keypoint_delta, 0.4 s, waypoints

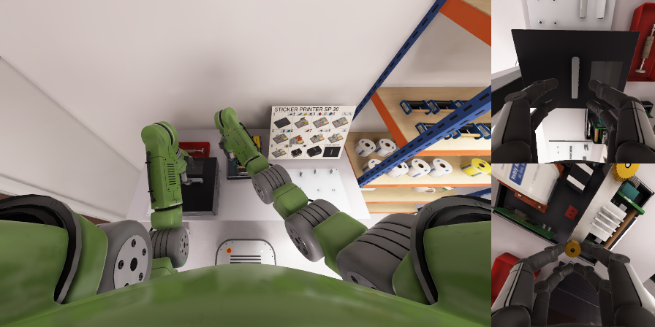R -71 713 460, 0 100 0, 58 0 -82, 19, tips 18 -18 147, 18 17 147, -18 6 146, -18 -5 146. L -251 630 309, 0 100 0, 0 0 100, 46, tips 18 31 147, 18 -31 147, -18 -31 146, -18 31 147. Base. Head 0 60. Camera 827, 0 87 50, 100 0 0

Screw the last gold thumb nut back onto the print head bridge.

R498500505514500491483500509t500508497i500486495m500490495r500511495 L500500500500500504500500495t500499500i500500499m500500500r500500500 B500500500
